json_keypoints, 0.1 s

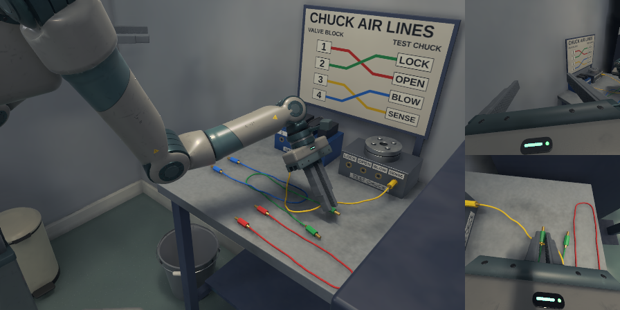R 568 -448 45, -6 -58 -81, -100 9 0, 14. L 589 321 365, 84 -54 -7, -54 -84 -2, 128. Base. Camera -135 -795 629, 62 61 -50, 69 -72 -2
{"right": {"points": [575.0, -378.3, 142.3, 585.1, -449.1, 44.5, 551.5, -446.0, 44.6]}, "left": {"points": [488.8, 386.2, 373.4, 549.4, 259.3, 363.6, 629.6, 383.7, 366.2]}, "base": [0.0, 0.0, 0.000]}

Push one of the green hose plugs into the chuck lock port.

{"right": {"points": [567.4, -374.5, 166.7, 583.8, -442.9, 69.0, 563.9, -444.9, 69.1]}, "left": {"points": [488.5, 386.1, 373.3, 549.2, 259.3, 363.6, 629.3, 383.7, 366.3]}, "base": [0.1, 0.0, 0.000]}
